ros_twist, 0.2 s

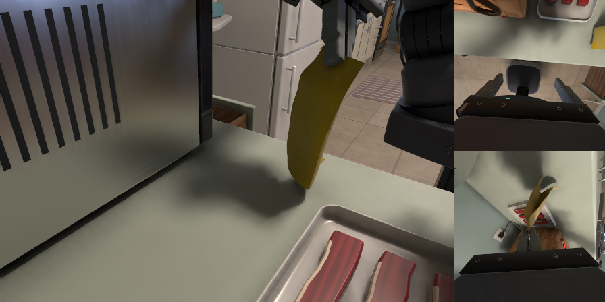R 536 -256 1046, 65 32 -69, -74 47 -48, 3. L 444 -45 1054, 0 0 -100, 0 -100 0, 110. Camera 902 -153 1130, -72 -48 -49, -57 82 2

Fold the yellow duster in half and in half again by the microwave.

right_twist: {linear: {x: -0.003, y: 0.005, z: 0.006}, angular: {x: 0.18, y: 0.31, z: -0.59}}
right_gripper: {position: 0.005}
left_twist: {linear: {x: 0.000, y: 0.000, z: 0.000}, angular: {x: 0.00, y: 0.00, z: 0.00}}
left_gripper: {position: 0.110}
